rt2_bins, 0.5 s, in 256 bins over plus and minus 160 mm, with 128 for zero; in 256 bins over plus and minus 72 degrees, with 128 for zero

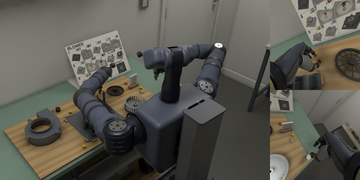R 472 -333 184, 0 1 -100, 56 -83 0, 12, tips 15 27 124, 15 66 125, 6 44 74, -10 40 66, -22 39 59. L 707 -62 59, 6 -16 -99, -94 -33 0, 13, tips 15 -27 124, 16 -67 125, 7 -44 74, -10 -40 66, -21 -39 60. Base. Camera -538 649 1050, 64 -52 -57, -62 -79 2

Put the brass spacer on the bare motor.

0 128 128 128 128 128 128 223 128 128 128 128 128 128 128 128 128 128 128 128 128 128 128 128 129 110 128 128 128 213 128 130 128 128 126 128 128 128 128 128 128 128 128 128 128 128 128 128
